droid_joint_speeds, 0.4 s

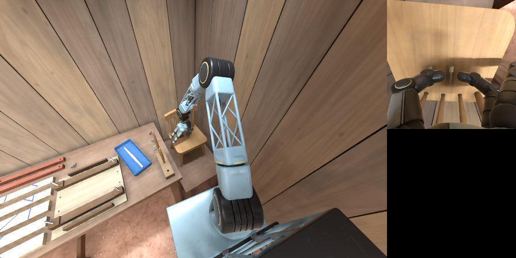R joints 16 52 18 101 -28 32 -79, 732 -30 281, 0 0 -100, -15 99 0, 23, tips 0 -25 158, 30 125 157, 0 22 160, -30 124 157. Torso joints 531. Camera 14 174 1162, 63 -25 -73, -37 -93 0

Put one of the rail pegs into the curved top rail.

[-0.02, 0.08, -0.04, -0.02, -0.03, -0.07, 0.02, 0.85, 0.000, 0.000, 0.000, 0.000, 0.000, 0.000, 0.000, 0.000, 0.000, 0.000, 0.000, 0.000, 0.000]
